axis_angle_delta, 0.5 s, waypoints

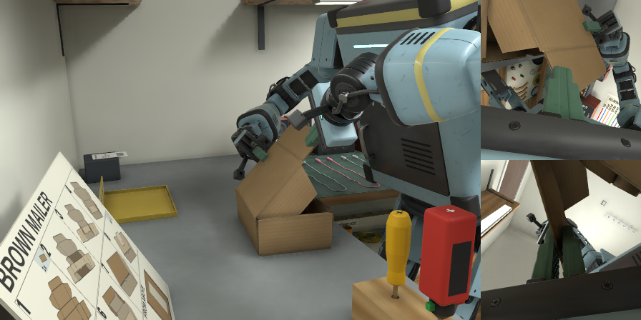R 329 -155 974, 15 99 -1, -73 11 -68, 6. L 325 56 1058, -7 -81 -58, -5 -57 82, 0. Base. Camera 753 798 1230, -34 -91 -24, -93 36 -3

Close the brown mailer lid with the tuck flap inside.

right position: 0.0 0.0 0.0; rotation: 0.41 -0.89 0.18 0.2; gripper: 0.5
left position: -2.3 -6.3 0.9; rotation: -0.49 0.72 -0.49 0.2; gripper: 0.0
base: 0.0 0.0 0.0
